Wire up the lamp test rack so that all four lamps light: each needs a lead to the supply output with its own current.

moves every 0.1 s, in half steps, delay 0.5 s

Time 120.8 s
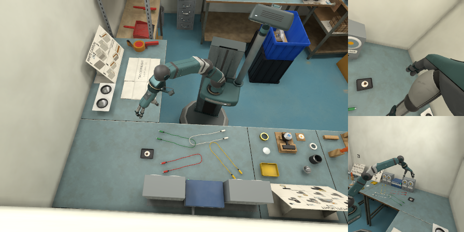C562 R466716371500600500423500437096t515488623i521606624m504606625e546707441

hold
Rm500498500
Ri498500500m500481499
Ri496500500m500456485
Ri495500500m501444462
Rm502457456
Ri498500500m502480467
Rm501495486
Rm501498493
Rm500500495
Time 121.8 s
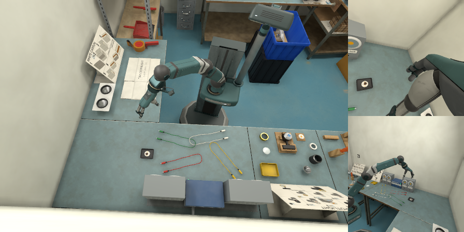C562 R466716371500600500423500437087t515488623i519605624m504574618e546707441

R500498500
R500492500e500494500
R500486500e500484500
R500480500e502476501
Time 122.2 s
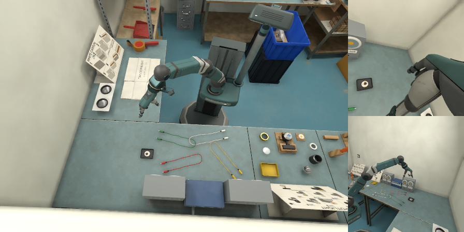C562 R466716371500600500423500437071t515488623i516605624m506543579e546707441

R500474500e502472501
R500466500e500464500
R500460500e500460500
R500454500e497460498
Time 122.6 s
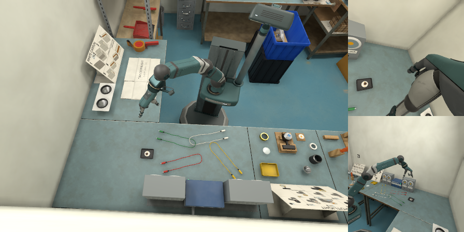C562 R466715371500600500423500437072t515488623i516605624m506543574e546707441

R500448500e492466494
R500450500e493464496
R500456500e497462498
R500458500e500460500
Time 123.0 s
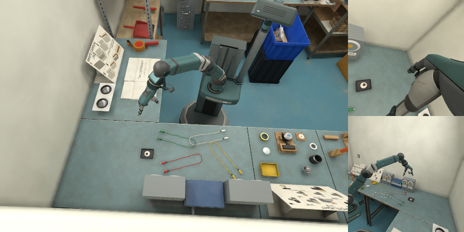C562 R466709371500600500423500437072t515488623i516605624m506543574e546701441

R500460500e500460500
R500458500e498460499
R500460500e502458501
R500460500e500458500
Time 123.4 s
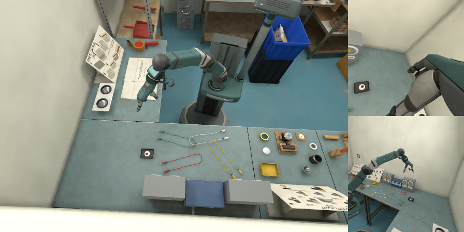C562 R466698371500600500423500437072t515488623i516605624m506543574e545693440

R500460500e502458501
R500458500e498460499
R500458500e500460500
R500460500e500458500
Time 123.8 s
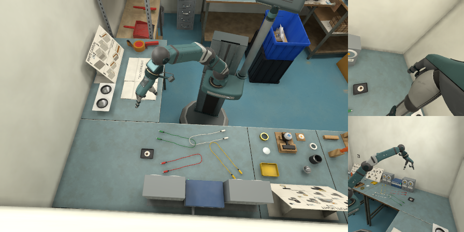C562 R466689371500600500423500437072t515488623i516605624m506543574e545684440

R500460500e502456501
R500456500e500458500
R500458500e500458500
R500460500e500458500
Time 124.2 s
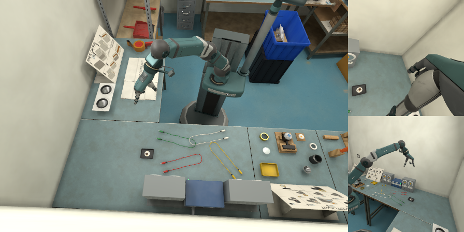C562 R466680371500600500423500437072t515488623i516605624m506543574e545676440

R500460500e502458501
R500460500e502458501
R500460500e502458501
R500456500e498460499
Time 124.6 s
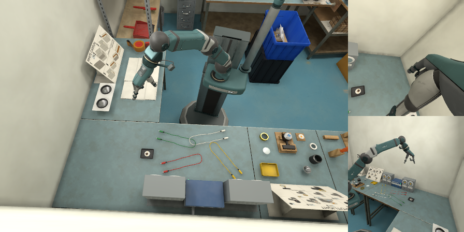C562 R466671371500600500423500437072t515488623i516605624m506543574e545667440

R500458500e500458500
R500458500e498460499
R500458500e500460500
R500458500e498460499
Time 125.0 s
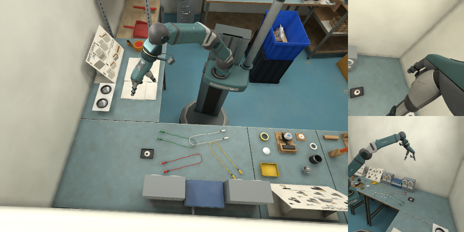C562 R466663371500600500423500437072t515488623i516605624m506543574e545658440

R500460500e502458501
R500460500e502458501
R500458500e500458500
R500460500e502458501
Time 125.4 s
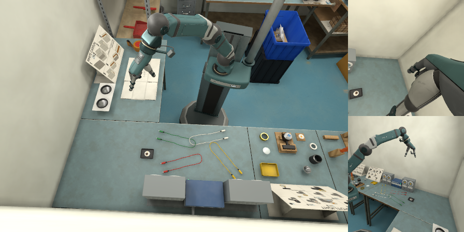C562 R466654371500600500423500437072t515488623i516605624m506543574e545649440

R500458500e500458500
R500456500e500458500
R500458500e502456501
R500458500e500458500
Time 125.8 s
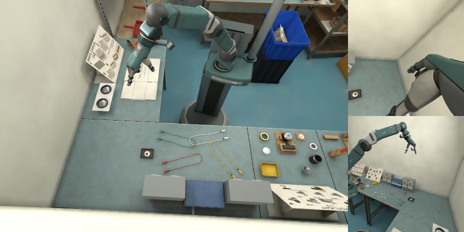C562 R466645371500600500423500437072t515488623i516605624m506543574e545640440

R500458500e500458500
R500460500e500458500
R500462500e503456502
R500466500e507452504
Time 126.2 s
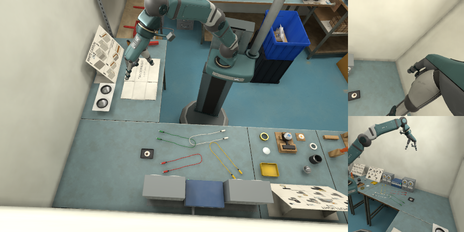C562 R466636371500600500423500437072t515488623i516605624m506543574e545631440

R500472500e508454506
R500480500e505468503
R500486500e502484501
hold
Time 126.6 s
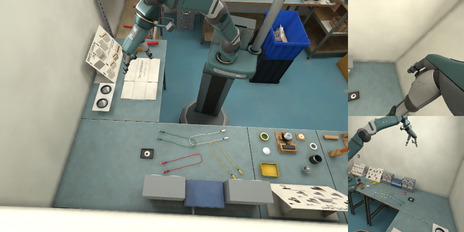C562 R466627371500600500423500437072t515488623i516605624m506543574e545622440

hold
hold
B501500497
B504500488
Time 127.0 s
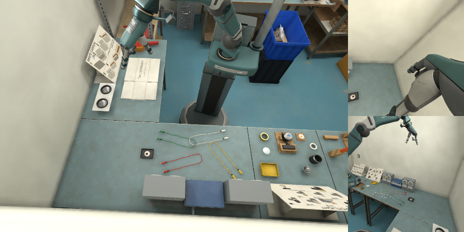C562 R466622371500600500423500437072t515488623i516605624m506543574e546613441

B510500474
B515499459
R497502498 B520499446
R496500499 B523499437
R498498503 B526498430
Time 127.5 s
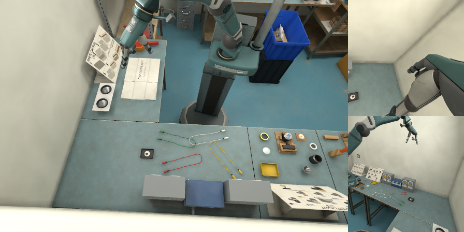C562 R466622371500600500422500437072t515488623i516605624m506543574e546613441

B527498425
B527498426
B526498430
B524498435
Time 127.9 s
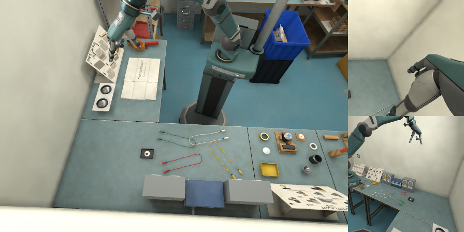C562 R452622380500600500416500446072t515488623i516605624m506543574e539612441

B521499443
B516499455
R502500501 B512499468
R503498499 B507499482
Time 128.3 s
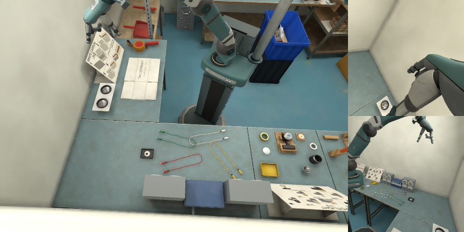C562 R427622402500600500406500465072t515488623i516605624m506543574e526613442

B506500491
B515499488
R501500498 B530499477
R491504496 B544498467
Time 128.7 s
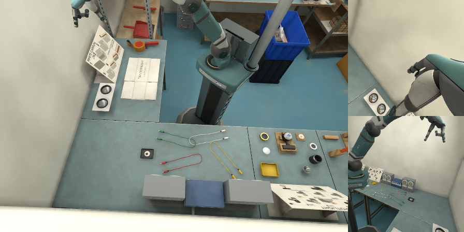C562 R412622422501600500402501482072t515488623i516605624m506543574e516613445

B553498461
B555498459
B552498462
B542499467
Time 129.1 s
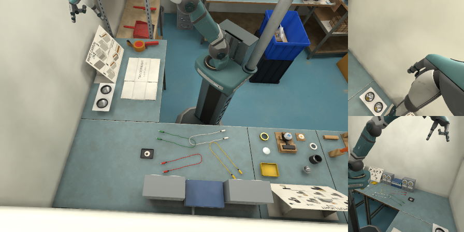C562 R408621428500600500401500487072t515488623i516605624m506543574e512613445

B528499478
B512500490
R511496502
hold
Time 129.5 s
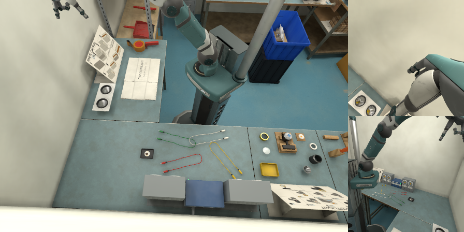C562 R388622432501600500400501498072t515488623i516605624m506543574e494613438

hold
hold
hold
hold
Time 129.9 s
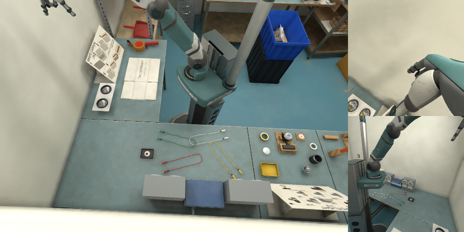C562 R375622436501600500400501505072t515488623i516605624m506543574e483613435

hold
hold
hold
R500520486501496496500t500511501i499489501
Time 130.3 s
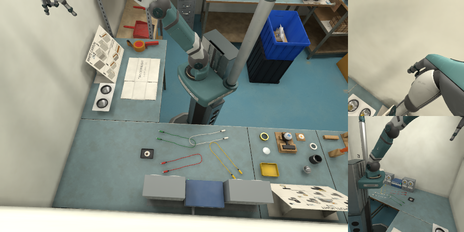C562 R377622436501600500400500504072t515488623i516605624m506543574e484612435

R504544466501492491500
R504568447503486485500t500513501i500487501
R506584434503482481500t500510497i500487490
R504596430503482481500t500511491i500487486
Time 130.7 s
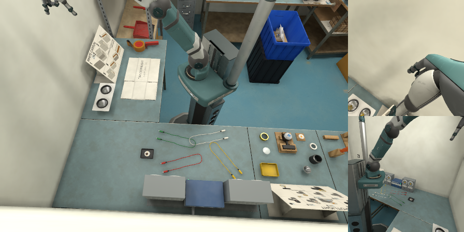C562 R377622437500600500400500505072t515488623i516605624m506543574e484612436

R502600429503480481500t501513483i501489483
R510600429505480482500t500510485i501491490
R518600427504480483500t501511490i502490496
R523600426506478485500t500511496i501490499
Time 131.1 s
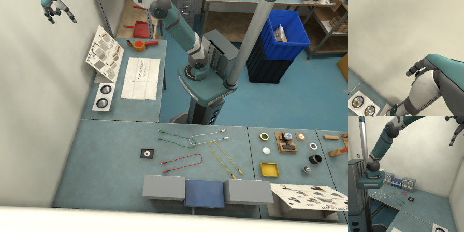C562 R378630431507600501400507499055t515499624i515594625m506543574e485612434

R525598428505478486500t501510499i501495500
R524596432506478487500t501508500i500495500
R527594436505478489500t500499499i500497499m500500499
R533594433505478489500t500497500i500498500m500500501
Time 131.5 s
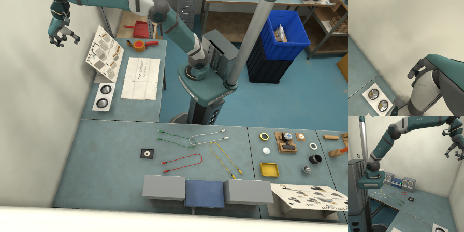C562 R379651416520598507403521485031t516514610i516577608m506543574e483613429

R542594432504478491500t500500499i500499500m500500501
R542596432506476492500t500503500m500500501
R543598433504476493500
R548600433504476493500t500505499i501494498m500500498
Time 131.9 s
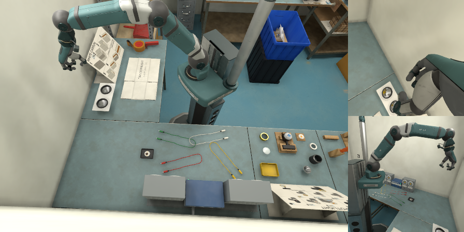C562 R385672402529595515410532471015t517525607i517569608m506543574e482614423

R552598434503476495500t500501500i500499500m500500499
R558598433502476497500t501503499i501497499m500500499
R563598432502474497500t500499501i499503501m500500501
R564592435503474499500
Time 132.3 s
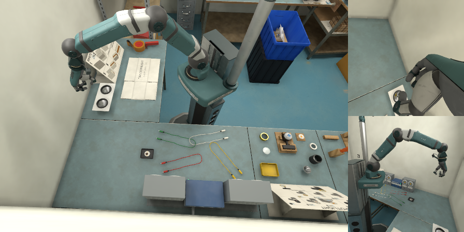C562 R393693388533592524419540457014t517526606i517567608m506543575e481616417

R564588437502474501500
R568588442502472501500t500499500i500501500
R572592447501472503500
R570592451499472504500
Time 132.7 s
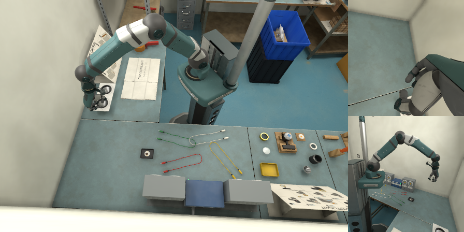C562 R404714375531589532430544445010t517529606i518564607m506543573e480619410

R566590453498470506500
R568588454497468508500
R571586452497468508500
R575584450496468509500
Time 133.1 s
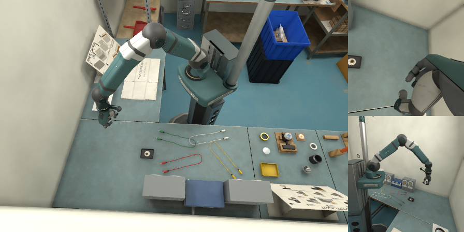C562 R417734362524589540442546432012t517528607i517566608m506543574e480623401

R576582448494468513500
R580582450491466513500
R584580451490464515500
R586578448486462517500
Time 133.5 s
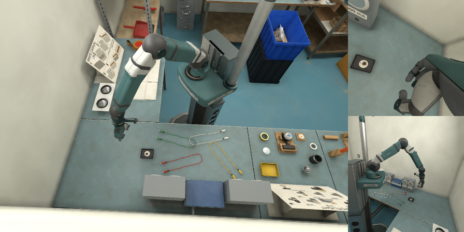C562 R431753352511590543457544421012t517528606i517566608m506543574e481628392

R586576445484462520500
R587572443481462521500
R588570441478460521500
R589566440476460525500
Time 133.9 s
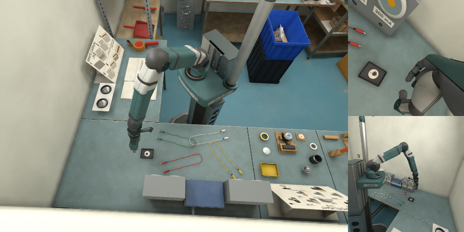C562 R446771342494591540475538411012t517528606i517566608m506543574e484636381

R589558437472460527500
R584550441471464524500
R574542449474470521500
R556530461477476516500
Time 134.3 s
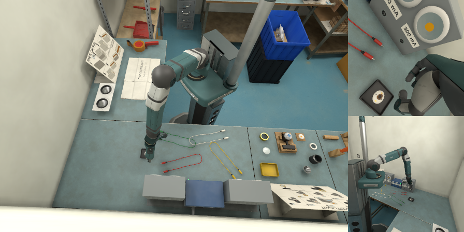C562 R463788330471592526497526403012t517528606i517566608m506543574e490647368

R541520472482484512500
R523510484488492507500
hold
hold
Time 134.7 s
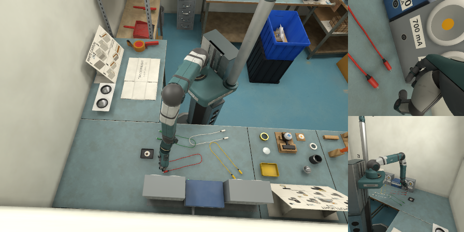C562 R481801315450586495524508403012t517528606i517566608m506543574e503666355

R502500501
hold
hold
R498518499
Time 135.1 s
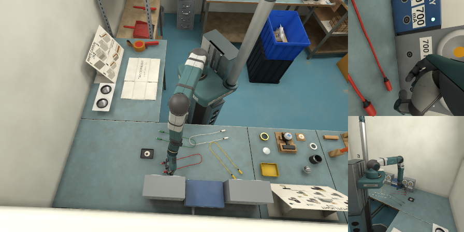C562 R488805310445581481533500406012t517528606i517566608m506543574e506671353

R496538495
R495544494
R497538493
R499530494
R499524497
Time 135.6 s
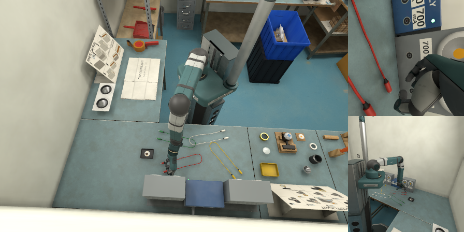C562 R488805310445581480533500406012t517528606i517566608m506543574e506672353

R498520499
R498518499
R500512500
hold
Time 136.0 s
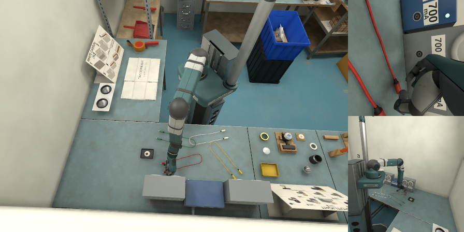C562 R487813309445581481533500406012t517528606i517566608m506543574e506680352

R502504501
hold
Rt501505501i500496501
R499504502
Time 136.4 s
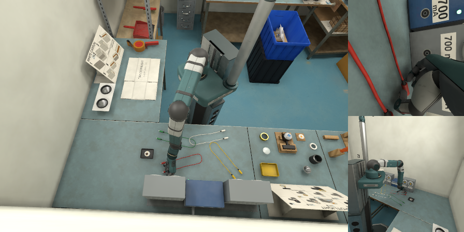C562 R487818308445581481533500406012t517528606i517566607m506543574e506685352

Rt501504500
R499504502t501502500i501495500
Ri501495500
Rt500501500
Rt500502500i500495500
